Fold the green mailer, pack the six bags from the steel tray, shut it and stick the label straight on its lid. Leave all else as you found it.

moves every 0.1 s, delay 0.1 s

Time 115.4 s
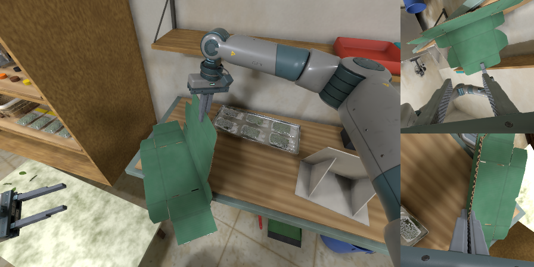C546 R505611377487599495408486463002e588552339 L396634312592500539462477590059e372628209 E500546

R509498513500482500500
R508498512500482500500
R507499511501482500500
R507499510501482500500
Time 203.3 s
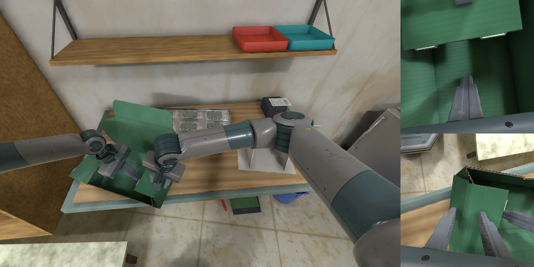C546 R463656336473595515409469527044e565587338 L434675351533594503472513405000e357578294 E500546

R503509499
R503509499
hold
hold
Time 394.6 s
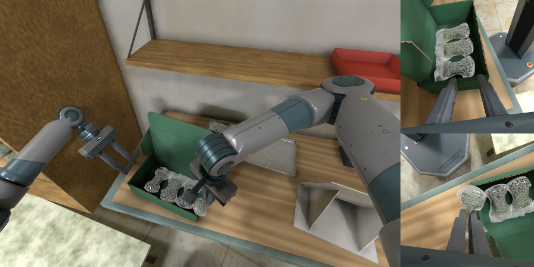C546 R507640311499600507429494571006e585562339 L434649346560576475461501408040e369612283 E500546

R446499517505486498500
R448499526505489499500
R450500531505491500500
R451499534505492500500
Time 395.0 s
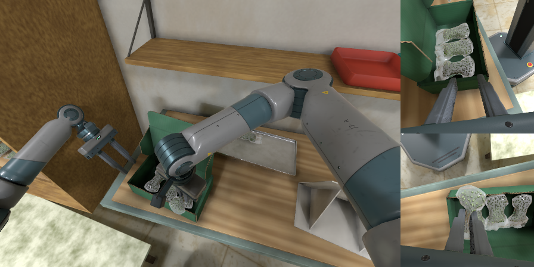C546 R487640316501599513417494556009e561559342 L434648346560576475461501408040e369612283 E500546

R453498534505492500500
R454498534506492500500
R455499533506493500500
R457503533506493501500
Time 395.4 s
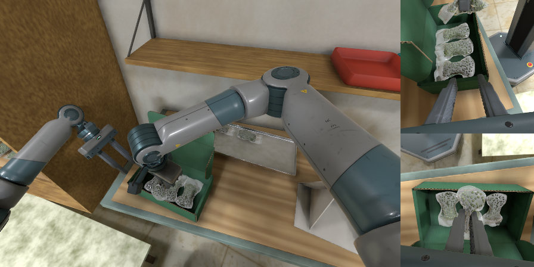C546 R472640326501599517413492548010e551558341 L434648346560576475461501408040e369612283 E500546

R460509533506493501500
R471522529505495501500
R482534524505496502500
R494541518504498502500
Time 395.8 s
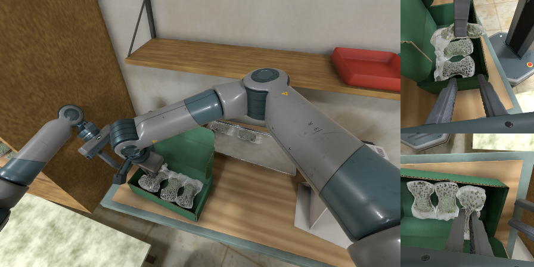C546 R458643337499597522409490541009e540559339 L435648346560576475461501408040e369612283 E500546

R501543512503499502500
R505541509
R505538507
R504530506501500501500
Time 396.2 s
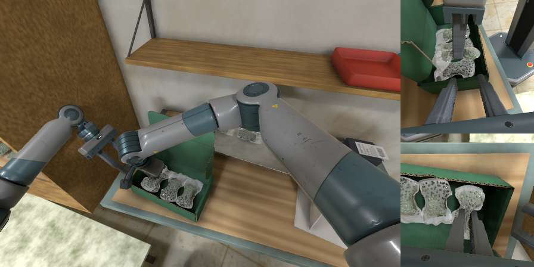C546 R457657342498597526409487539009e539568338 L435648346560576475461501408040e369612283 E500546

R503521505
R502511502
hold
hold
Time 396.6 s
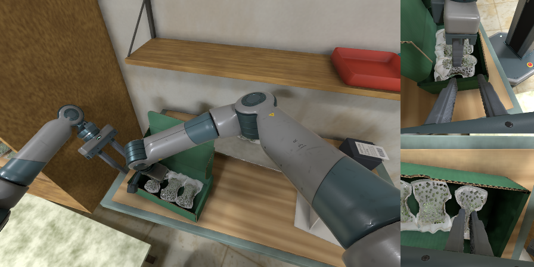C546 R458666344497596526409487539009e539573337 L435648346560576475461501408040e369612283 E500546

R502500499
hold
hold
hold
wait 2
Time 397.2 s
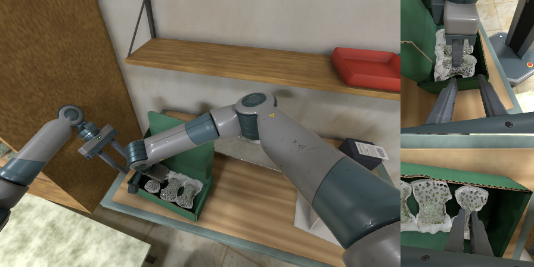C546 R458666344497596526409486539009e540573337 L435648346560576475461501408040e369612283 E500546

hold
hold
R501499499500500500540
hold
hold
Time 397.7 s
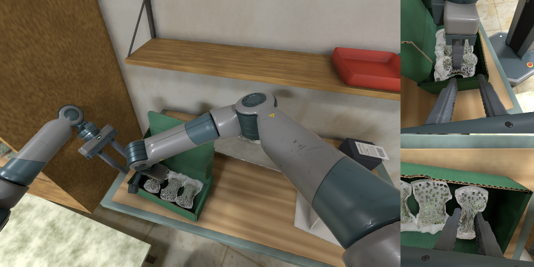C546 R458666344497596526409486539043e540573337 L435648346560576475461501408040e369612283 E500546

hold
hold
hold
hold
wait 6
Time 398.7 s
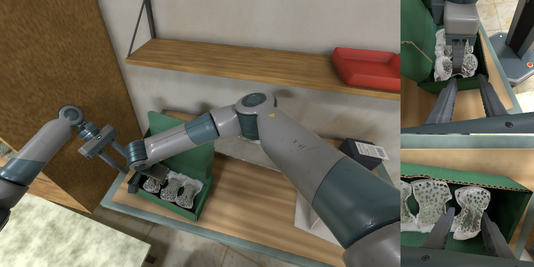C546 R458666344497596526409486539049e540573337 L435648346560576475461501408040e369612283 E500546

R504499498
R507498497
R510496496
R510493495
R508488494
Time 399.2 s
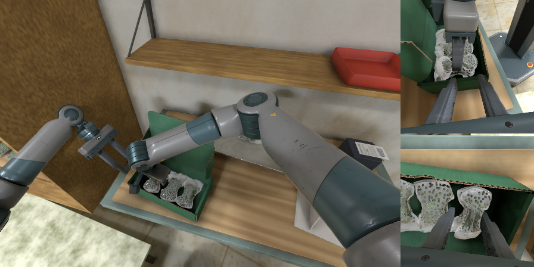C546 R460665344497596526409486539050e542573338 L435648346560576475461501408040e369612283 E500546

R504482493499500499500
R500471490499500498500
R499460485498501498504
R504454480497502498500
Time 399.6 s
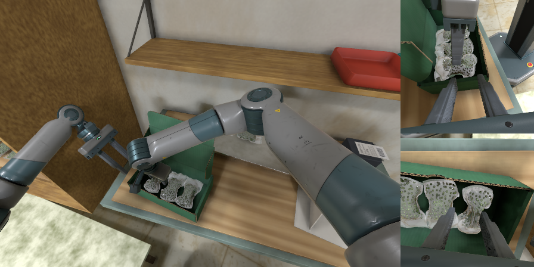C546 R461660342498597526409487539049e542570338 L434648346560576475461501408040e369612283 E500546

R514456476496503498500
R529468472495505499500
R541482469495507500500
R549492468495509502500
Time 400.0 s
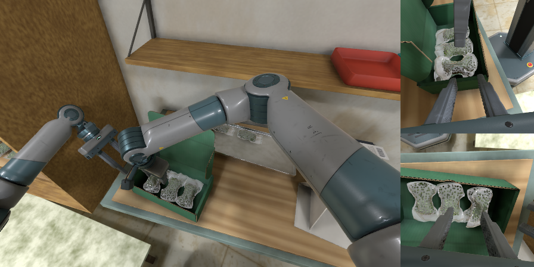C546 R464647335500598522410490542053e545561340 L435648346560576475461501408040e369612283 E500546

R551497468495510502503
R552498467494510502500
R554499467494510502503
R558499468494511502500e553505498
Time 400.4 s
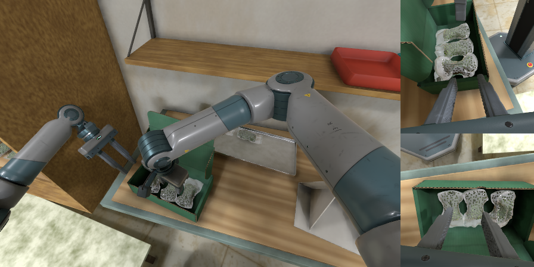C546 R482644323499599516416491553059e562562342 L434648346560576475461501408040e369612283 E500546

R562500471494513503504e560505495
R564501479494516504500
R563502488494519504504
R560500499495521505500
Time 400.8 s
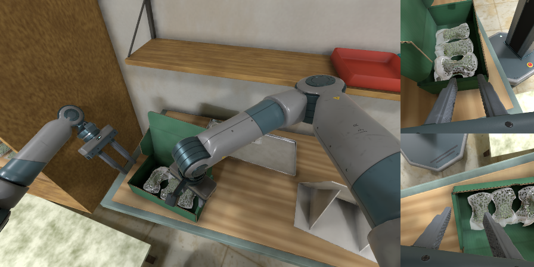C546 R502645315497599510425491566067e585564339 L434648346560576475461501408040e369612283 E500546

R555499508496522505504
R551499516497523506500
R548500521497523506504
R545503525497522507500e567500465
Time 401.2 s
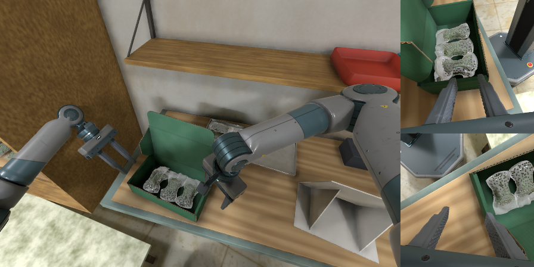C546 R520644318493600507445490583075e610565331 L434648346560576475461501408040e369612283 E500546

R542505529497522508500e561500463
R537506534498522509500
R533507538498522510504
R529508542499521510500
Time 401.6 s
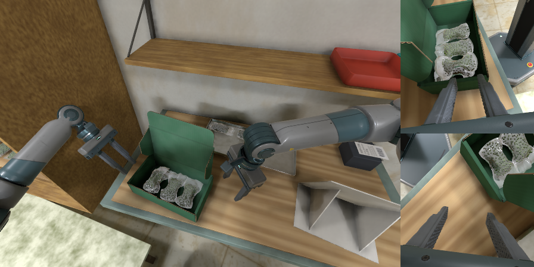C546 R533647328485599506469490595079e629566319 L434648346560576475461501408040e369612283 E500546

R526509546499521511500
R523509549500521512500
R522510550500521512504e520507479
R522511552500520512500
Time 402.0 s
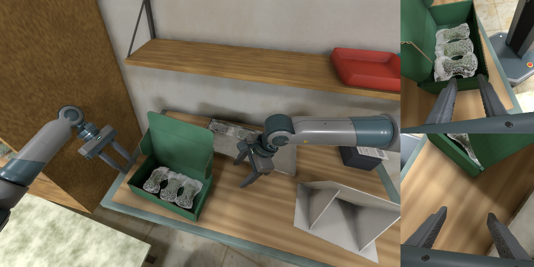C546 R541650344474596509495489599083e638569309 L434648346560576475461501408040e369612283 E500546

R522512554500519511500
R523512555500517511500
R523512555500515510500
R522512554500512508500
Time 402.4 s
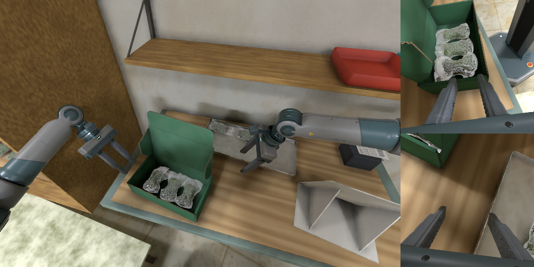C546 R548653360465593514515491599083e641571306 L434648346560576475461501408040e368612283 E500546

R519511553500509507504
R517511551500507506500e486509512
R516510549500505505497
R515509546500504504500
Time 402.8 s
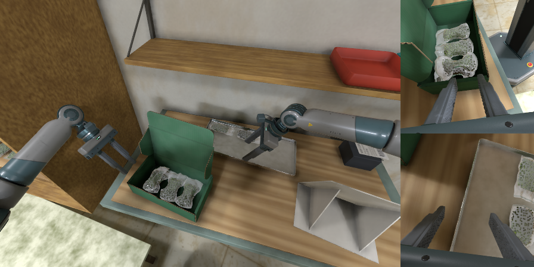C546 R554658378459590517527494596087e639575307 L434648346559577475461501408040e368612283 E500546

R515508543500504504500
R513508540500504504500
R512507538500504504500
R511506535500503503500
